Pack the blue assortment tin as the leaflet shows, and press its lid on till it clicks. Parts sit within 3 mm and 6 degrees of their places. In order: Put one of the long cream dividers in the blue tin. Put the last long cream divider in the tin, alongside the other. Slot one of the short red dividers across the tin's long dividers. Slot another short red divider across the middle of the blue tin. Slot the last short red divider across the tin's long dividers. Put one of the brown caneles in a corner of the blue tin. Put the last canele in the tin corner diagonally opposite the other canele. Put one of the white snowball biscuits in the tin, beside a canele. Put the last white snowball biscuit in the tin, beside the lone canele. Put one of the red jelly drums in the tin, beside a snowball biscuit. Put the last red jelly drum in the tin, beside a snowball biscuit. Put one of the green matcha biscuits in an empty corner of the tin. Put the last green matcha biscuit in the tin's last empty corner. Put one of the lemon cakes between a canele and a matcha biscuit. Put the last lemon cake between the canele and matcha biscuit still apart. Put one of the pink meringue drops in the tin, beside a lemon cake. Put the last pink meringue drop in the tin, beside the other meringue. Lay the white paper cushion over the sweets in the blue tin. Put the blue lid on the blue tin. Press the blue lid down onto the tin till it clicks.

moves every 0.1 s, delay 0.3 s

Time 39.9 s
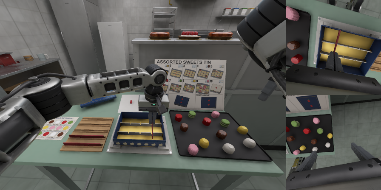C533 R617550327500600500599500511110e550494300 L505583328500600500400500504002e439531299

L500516499500500500500
L500514499
L500511500
L500506500
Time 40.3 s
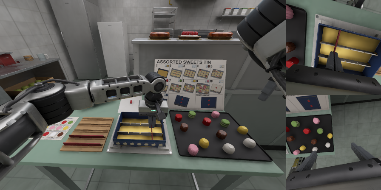C533 R617550327500600500599500511110e550494300 L505590328500600500400500504002e439535299

hold
hold
L500501499500500500514
hold
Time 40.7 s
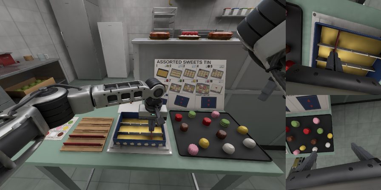C533 R617550327500600500599500511110e550494300 L505595328500600500400500504002e439537299

hold
hold
L500498501
L500493501
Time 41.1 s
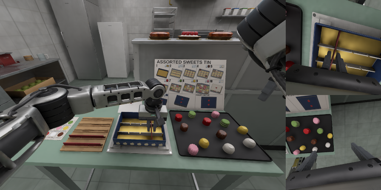C533 R617550327500600500599500511110e550494300 L505595328500600500400500504016e439537299

L500486500
L500475500
Re499500500 L497466500500501500500e498480500
L483470498500508500500e485482500
L467482496500517500500e469490498
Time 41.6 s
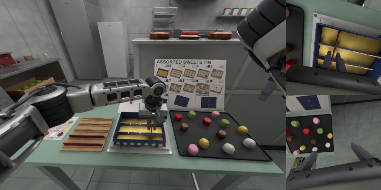C533 R617550327500600500599500511110e550494300 L505592328500600500400500504016e439536299

L457492495500525500500e459496495
L454496495500529500506
L453499494499531500500
L453501494499531501500
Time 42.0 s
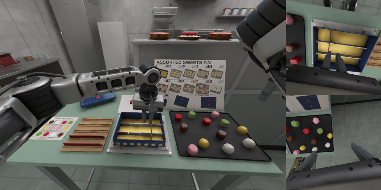C533 R617550327500600500599500511110e550494300 L498581327500600500401500516016e431530299

L453501494500531501500
L453500494500531500500
L453500494500531500500
L453500494500531501500e465499477
